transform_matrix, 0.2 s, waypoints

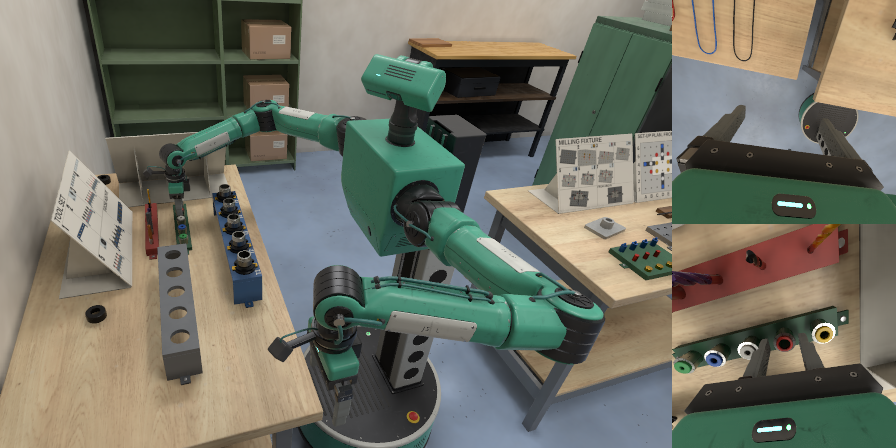R 626 -487 47, 0 0 -100, -9 -100 0, 43. L 437 548 306, 0 0 -100, 0 -100 0, 110. Base. Camera 640 979 960, -33 -76 -56, -94 34 9
right matrix: 0.996 -0.094 -0.004 0.626 -0.094 -0.996 -0.001 -0.487 -0.004 0.001 -1.000 0.047; gripper: 0.043
left matrix: 1.000 0.001 -0.002 0.437 0.001 -1.000 -0.001 0.548 -0.002 0.001 -1.000 0.306; gripper: 0.110
base: 0.000 0.000 0.000

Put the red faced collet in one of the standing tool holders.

right matrix: 0.996 -0.094 -0.004 0.625 -0.094 -0.996 -0.001 -0.487 -0.004 0.001 -1.000 0.047; gripper: 0.003
left matrix: 1.000 0.001 -0.001 0.437 0.001 -1.000 0.000 0.547 -0.001 0.000 -1.000 0.306
